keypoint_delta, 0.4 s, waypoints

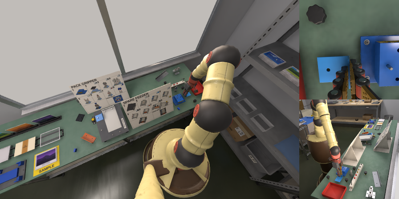R 362 914 554, 0 100 0, -91 0 -41, 2. Base. Camera 953, 0 88 47, 100 0 0

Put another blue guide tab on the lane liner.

R491411483495501501505501502 B500500500
